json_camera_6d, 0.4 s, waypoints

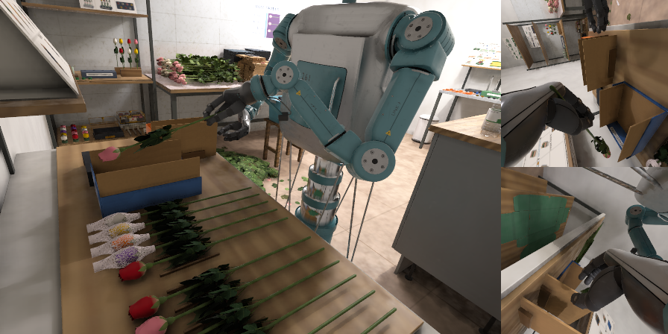R -95 -117 987, -83 40 -38, 54 44 -72, 29, tips 15 24 124, 21 68 125, 4 69 125. L -105 -123 718, -74 65 -17, 53 40 -74, 0, tips 14 -42 123, 22 -49 125, 5 -51 124. Base. Camera 1219, 7 -90 -43
{"right": {"position": [-0.095, -0.117, 0.987], "rotation": [0.120, 0.805, 0.581, 0.543, 0.437, -0.717], "gripper": 0.029, "thumb": [0.015, 0.024, 0.124], "index": [0.021, 0.068, 0.125], "middle": [0.004, 0.069, 0.125]}, "left": {"position": [-0.105, -0.123, 0.718], "rotation": [0.415, 0.641, 0.646, 0.533, 0.405, -0.743], "gripper": 0.000, "thumb": [0.014, -0.042, 0.123], "index": [0.022, -0.049, 0.125], "middle": [0.005, -0.051, 0.124]}, "base": [0.000, 0.000, 0.000]}

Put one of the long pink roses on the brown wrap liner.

{"right": {"position": [-0.095, -0.117, 0.987], "rotation": [0.121, 0.804, 0.582, 0.543, 0.437, -0.717], "gripper": 0.029, "thumb": [0.015, 0.024, 0.124], "index": [0.021, 0.068, 0.125], "middle": [0.004, 0.069, 0.125]}, "left": {"position": [-0.105, -0.122, 0.719], "rotation": [0.415, 0.649, 0.638, 0.526, 0.401, -0.750], "gripper": 0.000, "thumb": [0.016, -0.048, 0.122], "index": [0.020, -0.043, 0.123], "middle": [0.005, -0.050, 0.124]}, "base": [0.000, 0.000, 0.000]}
